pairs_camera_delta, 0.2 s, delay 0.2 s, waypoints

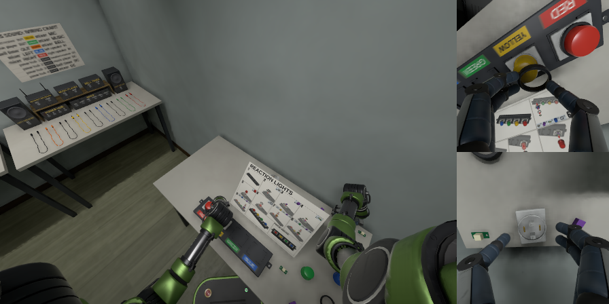R 613 356 901, -4 64 77, -80 -48 36, 74, tips 0 -46 146, 12 45 147, -12 45 147. L -25 320 875, 10 59 80, -23 -77 60, 42, tips 0 30 145, 12 -30 146, -12 -28 147. Base. Camera 969, 0 -66 -75

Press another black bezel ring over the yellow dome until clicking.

R: position x=+0 y=+0 z=+0 grip=+1 thumb thumb_x=+0 thumb_y=+0 thumb_z=+0 index index_x=+0 index_y=+0 index_z=+0 middle middle_x=+0 middle_y=+0 middle_z=+0 | L: position x=-7 y=-52 z=+47 rotation rx=+0.1 ry=-0.3 rz=+0.0 grip=-2 thumb thumb_x=+0 thumb_y=-1 thumb_z=+0 index index_x=+0 index_y=+2 index_z=+0 middle middle_x=+0 middle_y=+0 middle_z=+0 | base forward=+0 left=+0 turn_left=+0.0
